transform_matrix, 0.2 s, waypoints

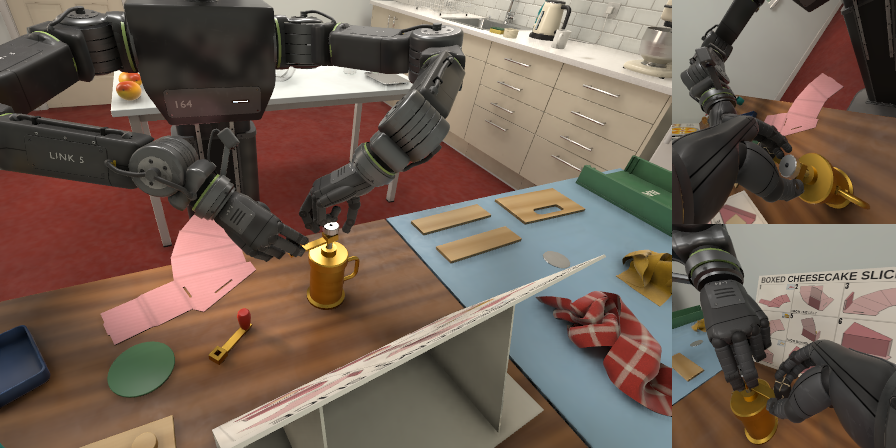R 523 70 958, -23 67 -71, 94 33 0, 23, tips 13 22 105, 20 57 105, 5 57 105, -8 34 56, -18 33 51. L 512 135 962, 0 0 -100, 37 93 0, 34, tips 12 -15 105, 20 -62 106, 6 -63 105, -8 -34 55, -18 -33 50. Base. Camera 957 -39 1316, -74 30 -59, 33 94 7
right matrix: -0.234 0.944 -0.233 0.523 0.668 0.330 0.667 0.070 0.706 0.000 -0.708 0.958; gripper: 0.023; thumb: 0.013 0.022 0.105; index: 0.020 0.057 0.105; middle: 0.005 0.057 0.105; ring: -0.008 0.034 0.056; little: -0.018 0.033 0.051
left matrix: -0.929 0.370 0.001 0.512 0.370 0.929 0.003 0.135 0.000 0.003 -1.000 0.962; gripper: 0.034; thumb: 0.012 -0.015 0.105; index: 0.020 -0.062 0.106; middle: 0.006 -0.063 0.105; ring: -0.008 -0.034 0.055; little: -0.018 -0.033 0.050
base: 0.000 0.000 0.000

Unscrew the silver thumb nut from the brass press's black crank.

right matrix: -0.234 0.944 -0.233 0.523 0.668 0.330 0.667 0.070 0.706 0.000 -0.708 0.957; thumb: 0.012 0.021 0.105; index: 0.020 0.057 0.106; ring: -0.009 0.034 0.056; little: -0.018 0.034 0.050
left matrix: -0.930 0.367 0.001 0.512 0.367 0.930 0.004 0.135 0.001 0.004 -1.000 0.962; gripper: 0.032; thumb: 0.013 -0.019 0.105; index: 0.020 -0.059 0.106; middle: 0.006 -0.060 0.105; ring: -0.008 -0.034 0.054; little: -0.017 -0.033 0.050
